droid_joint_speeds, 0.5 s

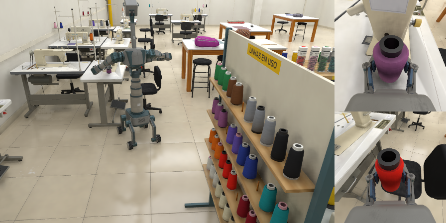R joints 57 67 -80 137 -3 -69 87, 501 -252 128, 90 0 -43, 1 -100 0, 48. L joints 51 40 -62 95 10 -39 55, 673 156 69, 86 -26 -43, -29 -96 0, 59. Torso joints 302. Base. Camera -2978 1070 1119, 81 -41 -43, -45 -89 1

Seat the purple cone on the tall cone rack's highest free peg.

[0.00, 0.00, 0.00, 0.00, 0.00, 0.00, 0.00, 0.60, 0.13, 0.10, 0.03, 0.21, 0.20, -0.18, -0.08, 0.49, 0.000, 0.000, 0.000, 0.000]
